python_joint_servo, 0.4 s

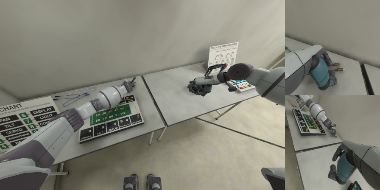R joints 78 81 -79 112 99 -46 -31, 564 -372 229, 0 -1 -100, 58 82 0, 5, tips 24 40 133, 27 77 136, 9 54 93. L joints 55 26 -64 72 -1 -52 129, 883 115 10, 51 -42 -75, -64 -77 0, 9, tips 24 -37 134, 26 -79 135, 8 -54 93. Torso joints 546. Base. Head 0 51. Camera 135 -1 740, 63 0 -78, 0 -100 0
right.servo_j([1.355, 1.407, -1.379, 1.963, 1.735, -0.806, -0.547])
right.gripper.move(0.005)
right.move_thumb(0.024, 0.040, 0.133)
right.move_index(0.027, 0.077, 0.136)
right.move_middle(0.009, 0.054, 0.093)
left.servo_j([0.964, 0.447, -1.117, 1.264, -0.019, -0.904, 2.244])
left.gripper.move(0.009)
left.move_thumb(0.024, -0.037, 0.134)
left.move_index(0.026, -0.079, 0.135)
left.move_middle(0.008, -0.054, 0.093)
torso.move(0.546)
base.move(0.000, 0.000, 0.000)
head.move(0.000, 0.888)

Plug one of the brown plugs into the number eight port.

right.servo_j([1.353, 1.406, -1.380, 1.961, 1.736, -0.805, -0.548])
right.move_middle(0.009, 0.054, 0.092)
left.servo_j([0.979, 0.408, -1.131, 1.198, -0.026, -0.879, 2.253])
head.move(-0.001, 0.885)
